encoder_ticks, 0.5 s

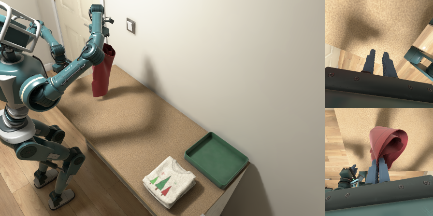R joints 126 19 -97 70 -59 106 42, 476 -89 375, 0 1 -100, 20 -98 -1, 4. L joints 97 33 -93 132 -87 87 19, 301 84 122, 4 0 -100, -98 -18 -4, 19. Torso joints 337. Base. Camera -229 -1213 1097, 56 48 -67, 70 -71 9
3486,2261,950,2843,1380,3254,2527,4,3157,2427,989,3550,1062,3038,2265,19,337,0,0,2048

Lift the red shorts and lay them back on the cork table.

3486,2261,949,2843,1380,3255,2527,0,3157,2427,989,3550,1062,3039,2265,19,337,0,0,2048
